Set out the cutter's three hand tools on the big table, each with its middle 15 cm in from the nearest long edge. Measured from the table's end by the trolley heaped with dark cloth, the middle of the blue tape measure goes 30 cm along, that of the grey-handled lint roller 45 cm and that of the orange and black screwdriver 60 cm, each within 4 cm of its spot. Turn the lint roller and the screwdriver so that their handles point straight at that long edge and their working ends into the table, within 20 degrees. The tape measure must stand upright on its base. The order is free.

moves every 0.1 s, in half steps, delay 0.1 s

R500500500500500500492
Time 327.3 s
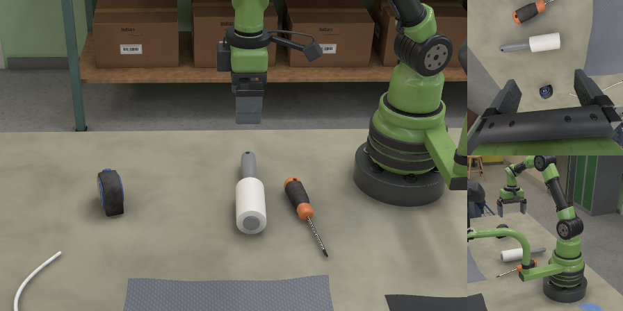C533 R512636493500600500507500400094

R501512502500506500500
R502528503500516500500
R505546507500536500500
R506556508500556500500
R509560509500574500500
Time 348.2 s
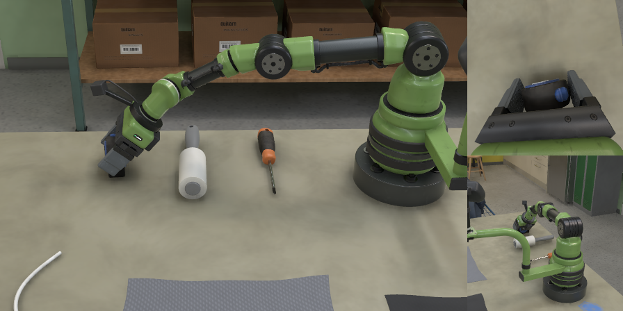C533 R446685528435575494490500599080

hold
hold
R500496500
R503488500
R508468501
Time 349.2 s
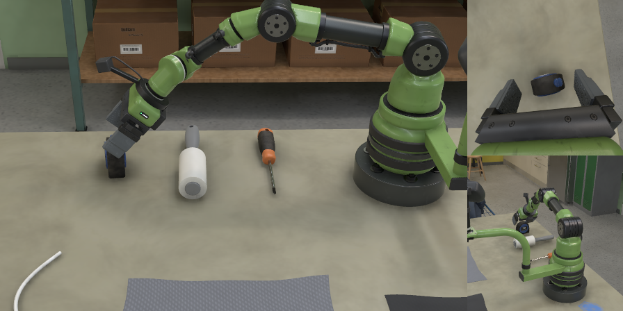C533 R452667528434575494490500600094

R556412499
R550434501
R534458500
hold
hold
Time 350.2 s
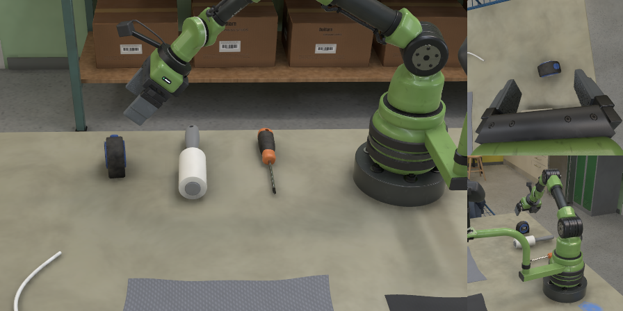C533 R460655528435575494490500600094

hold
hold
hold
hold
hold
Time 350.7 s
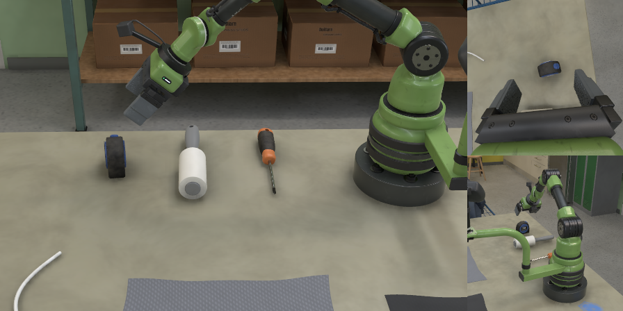C533 R460655528435575494490500600094

done
